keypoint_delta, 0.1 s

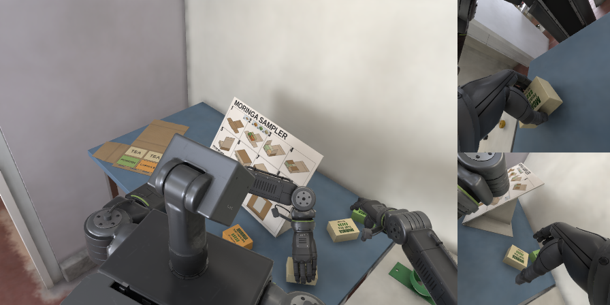R 389 748 657, -8 96 26, -8 -26 96, 79, tips 12 -6 104, 18 86 105, 3 85 105, -10 86 102, -24 85 88. L 232 864 583, 18 98 -10, 16 7 98, 53, tips 13 -8 105, 18 -73 105, 3 -73 105, -11 -73 102, -22 -74 92. Base. Camera 1709, 2 62 79, 100 -4 0

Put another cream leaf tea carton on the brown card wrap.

R502548559517498476499512486t500498499i500502499m500503500r500503500l500502499 L501468500496499485501501514t499484499i500510500m500505500r500503500l499498499 B500500500
